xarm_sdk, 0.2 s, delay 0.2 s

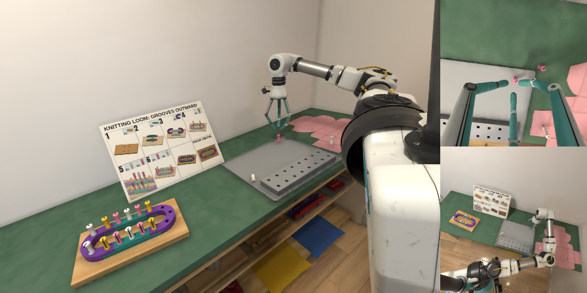R 403 -637 892, 0 1 -100, -76 -65 0, 27, tips 0 -20 200, 17 10 200, -17 10 200. Base. Camera 159 288 1271, 48 -76 -44, -87 -49 -11
arm.set_servo_cartesian([402.9, -637.3, 891.9, -179.8, 0.3, -49.6])
arm.set_gripper_position(131)
arm.move_thumb(0.0, -20.2, 199.7)
arm.move_index(17.1, 9.7, 199.5)
arm.move_middle(-17.3, 9.6, 199.8)
base.move(0.0, 0.0, 0.0)

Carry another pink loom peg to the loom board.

arm.set_servo_cartesian([401.1, -642.4, 873.1, -180.2, 0.0, -49.6])
arm.set_gripper_position(132)
arm.move_index(16.8, 10.3, 199.4)
arm.move_middle(-17.6, 9.7, 199.9)
base.move(0.0, -0.2, 0.0)
